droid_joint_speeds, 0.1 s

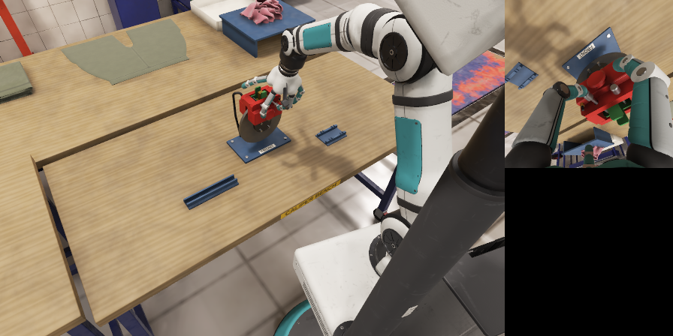R joints -4 20 99 5 43 -14, 663 62 222, 29 8 -95, 92 24 30, 152, tips 0 -18 147, 66 -22 147, 69 94 130, -69 95 130, -57 -18 147. Torso joints 625. Base. Camera -167 412 892, 64 -20 -74, -32 -95 -2

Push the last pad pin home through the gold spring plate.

[-0.01, 0.05, -0.07, -0.01, 0.02, 0.01, 0.13, 0.000, 0.023, -0.015, 0.000, 0.000, 0.000, 0.000, 0.000, 0.000, 0.000, 0.000, 0.000, 0.000, 0.000, 0.000, 0.000, 0.000, 0.000, 0.00]
